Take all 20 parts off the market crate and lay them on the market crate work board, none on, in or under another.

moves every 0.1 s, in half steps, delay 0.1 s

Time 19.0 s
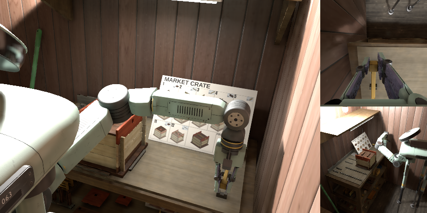C524 R558643420500600500406500533021e470588444

R500542500e499518506
R500530500
R500522500
R500520502
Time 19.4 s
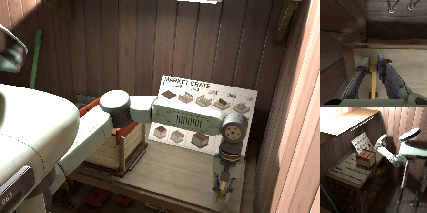C524 R558652420500600500406500533021e471593445

R500520502
R500518500
R500514500
R500508500
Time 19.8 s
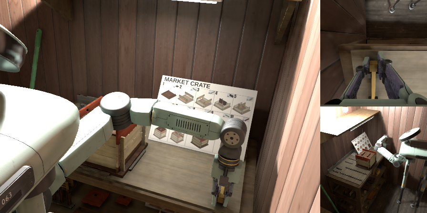C524 R558656420500600500406500533021e471595446

hold
hold
hold
hold
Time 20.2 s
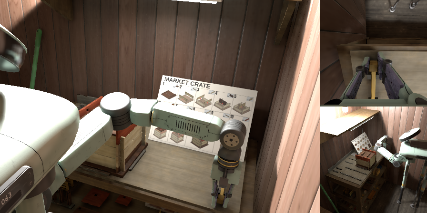C524 R558657420500600501406500533021e471595446

R500502500498500500517
hold
R500502500
hold
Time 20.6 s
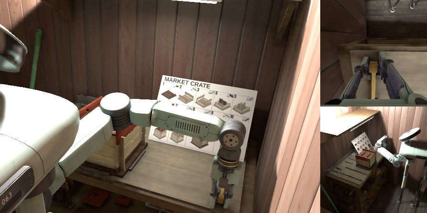C524 R558657420500600500406500533030e470595446

hold
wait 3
R500492500
R500484500
R500468500
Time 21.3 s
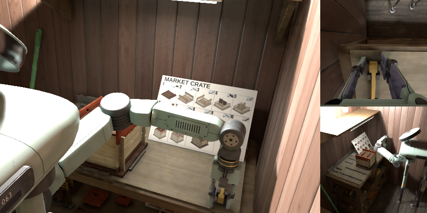C524 R558657420500600500406500533038e470595446

R498454504500500500504
R491442509500494500500
R482434516500488500510
R469428525500480500500
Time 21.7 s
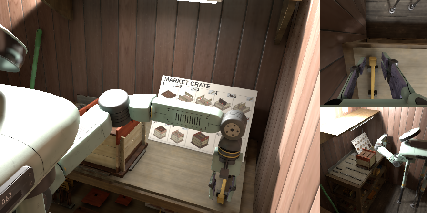C524 R557648421500600500405500532042e469591446

R454426531500474502512e456468511
R445426538500468502500e448468514
R443428540500466502514e446470512
R441428541500466500500e448486516
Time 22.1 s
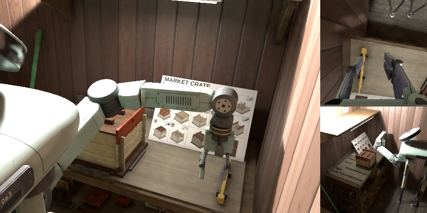C524 R548633427500600500401500515058e460584448

R439426541500466500514e448488514
R439430541500466502500
R439432541500466502513
R440444545500466502500
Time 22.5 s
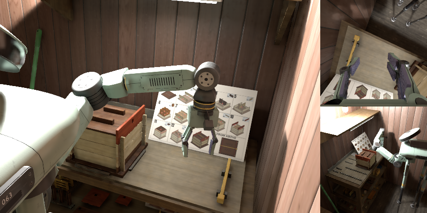C524 R536617436501600500401501489075e449580450

R438456551500466502512
R433470557500466502500
R430480560500464500512
R430488562500464500500
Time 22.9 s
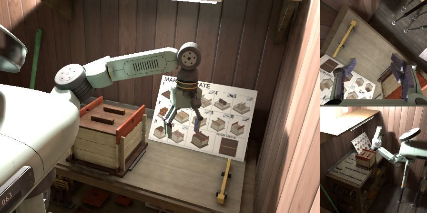C524 R522608446500600500406500465090e436575450

R430492564500464502512
R430494564500466502500
R428494564500464502512
R428494564500464502500
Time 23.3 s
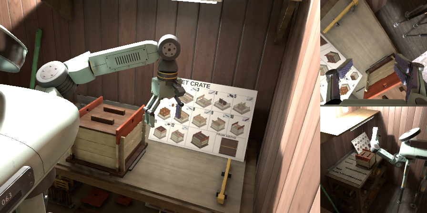C524 R507605460500600500418500442105e422574451

R428494564502464500510
R424496560502466500500
R423498553500468500504
R415502550500470502500
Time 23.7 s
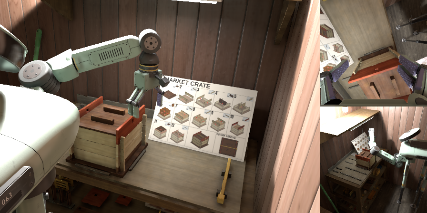C524 R492604472501600500436500423118e409574449

R410506546500472502500
R409508540500476502500
R407510535500476500500e432502478
R416510532500478500500
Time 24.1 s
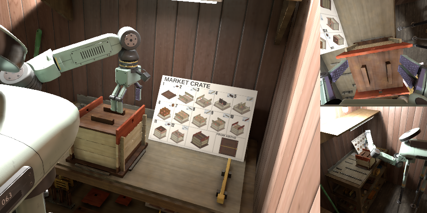C524 R473605482500600500453500412120e396575447

R428508526500482502500
R449506520500488502500
R468504512500492500500
R485502506
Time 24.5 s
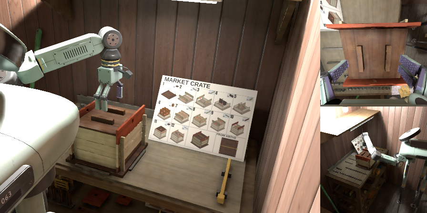C524 R458607488500600500465500406120e386576443

hold
hold
hold
R500506500
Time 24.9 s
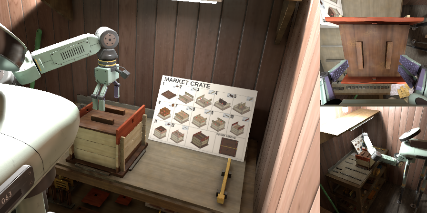C524 R456607488500600500466500406120e384576442

R500512500
R500524500
R500532498
R500538498
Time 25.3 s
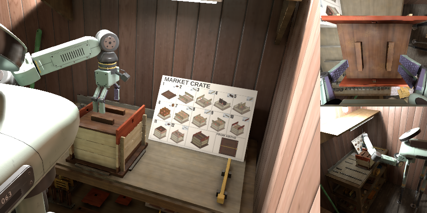C524 R456611488500600500466500406120e384577442

R500536500
R500530500
R500526500500500502500
R500516500
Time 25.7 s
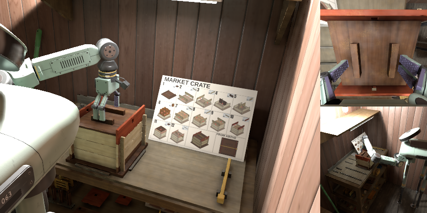C524 R456618488500600500466500406120e382581443

R500510500
hold
hold
hold
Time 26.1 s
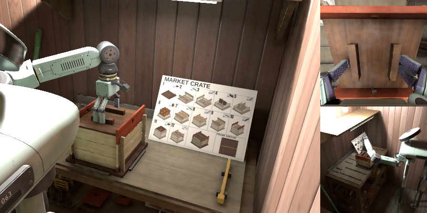C524 R456620488499600500466499406120e381582443

R500500500500500500477
hold
hold
hold
hold
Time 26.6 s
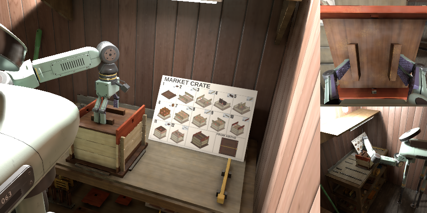C524 R456620488499600500466499406106e381582443

hold
hold
hold
hold
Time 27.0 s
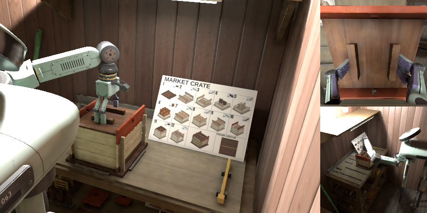C524 R456620488499600500466499406105e381582443

hold
R500498500
R500494500
R500490500
R502484498
R502478498
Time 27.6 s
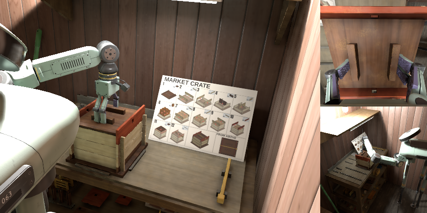C524 R456619488499600500466499406105e381581443

R500474500
R500470500
R500468500
R500468500
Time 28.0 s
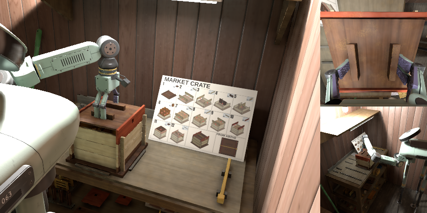C524 R456614488499600500466499406105e383579443

R498470500
R498476500
R500484500
hold
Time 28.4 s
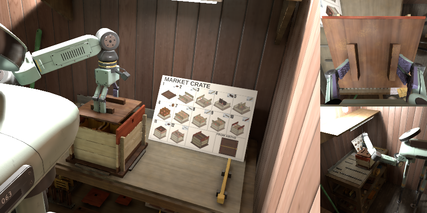C524 R456608488499600500466499406105e384577442

hold
hold
B503501500
B513505500
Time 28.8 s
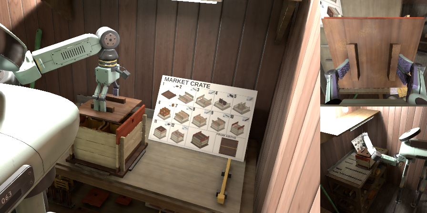C524 R456607488499600500466499406105e385576442

R500500500500500498500 B527511500
B540518500
R497502506 B549522500
B556524500
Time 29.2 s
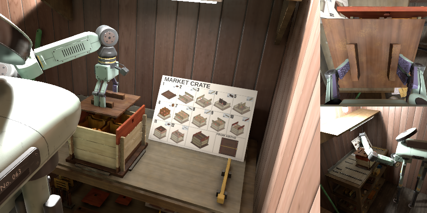C524 R453607501500600500466500406105e382577452

B557524500
B554523499
B548520499
B537516500
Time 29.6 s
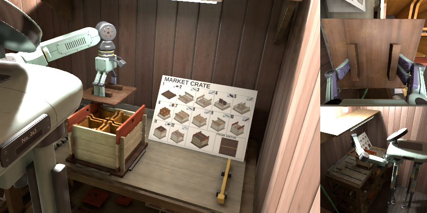C524 R447607528500600500466500406105e376577482

B524511500
B510504500
hold
hold
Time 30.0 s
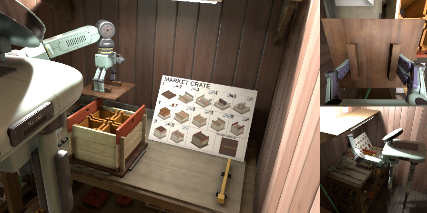C524 R446607535500600500466500406105e374577489

hold
hold
hold
hold
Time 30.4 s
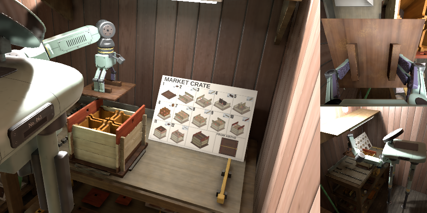C524 R446607534500600500466500406105e374577488

R507500507
R518500516
R535500530
R548500540
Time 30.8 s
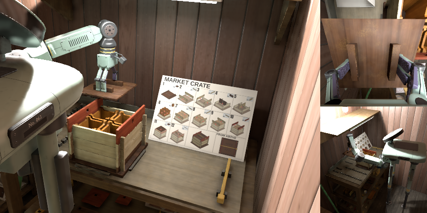C524 R448607537500600499466499406105e376577490

R557502549
R558504551502500500500
R555510547
R546520540
